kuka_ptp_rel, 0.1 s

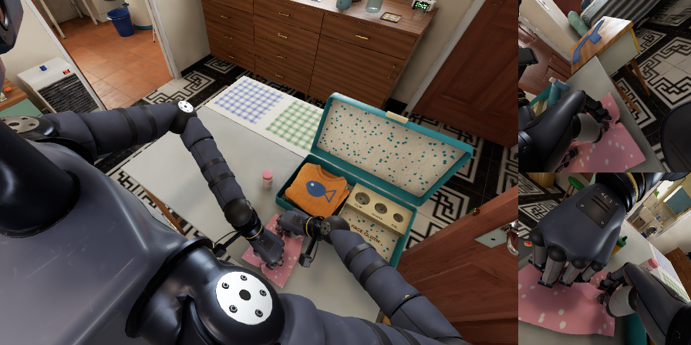R joints 49 62 -89 111 94 -34 -56, 363 -171 20, 1 7 -100, 6 100 7, 0, tips 15 44 121, 24 58 126, 3 59 125, -13 53 122, -28 55 110. L joints 67 1 -117 104 39 -39 35, 252 -166 24, 0 0 -100, 3 100 0, 0, tips 12 -46 121, 21 -56 126, 2 -57 125, -13 -51 122, -27 -52 110. Torso joints 740. Base. Camera 87 -258 765, 47 33 -82, 57 -82 -1

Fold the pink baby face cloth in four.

R: PTP_REL {A1 0.56, A2 0.05, A3 -0.02, A4 0.53, A5 -0.79, A6 -0.65, A7 1.14}
R: SET_thumb({thumb_x 0.0, thumb_y 1.1, thumb_z -0.3})
L: PTP_REL {A1 0.85, A2 0.03, A3 0.06, A4 0.67, A5 0.46, A6 -0.12, A7 0.41}
